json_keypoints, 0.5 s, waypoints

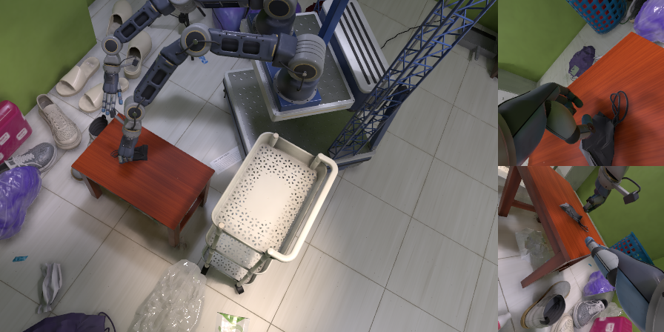R 830 -99 373, 2 10 -99, 36 93 10, 27, tips 47 87 62, 22 122 80, 4 131 84, -14 119 85. L 829 169 389, -2 -3 -100, -49 -87 3, 10, tips 14 -24 90, 14 -55 92, 6 -36 62, -8 -34 56. Camera 794 878 1842, -25 -35 -90, -95 28 16
{"right": {"points": [826.9, -111.1, 492.2, 821.4, -120.4, 370.5, 838.0, -77.1, 375.4], "thumb": [46.7, 87.1, 62.0], "index": [22.3, 122.0, 79.8], "middle": [3.7, 130.6, 83.9], "ring": [-14.5, 119.2, 85.2]}, "left": {"points": [831.2, 172.9, 508.8, 822.1, 156.6, 389.4, 836.7, 182.3, 388.4], "thumb": [14.4, -23.8, 90.5], "index": [14.4, -55.4, 91.8], "middle": [5.5, -36.4, 62.3], "ring": [-8.2, -34.0, 55.6]}}

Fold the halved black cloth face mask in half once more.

{"right": {"points": [827.0, -110.9, 492.3, 821.5, -120.1, 370.5, 838.0, -77.0, 375.4], "index": [22.2, 122.3, 80.0], "middle": [3.7, 130.3, 84.6], "ring": [-14.5, 119.8, 83.5]}, "left": {"points": [831.8, 174.0, 520.3, 826.8, 159.5, 400.4, 837.1, 187.3, 400.2], "thumb": [15.1, -23.1, 90.9], "index": [15.0, -55.3, 91.7], "middle": [5.5, -36.6, 61.9], "ring": [-8.2, -33.7, 54.8]}}
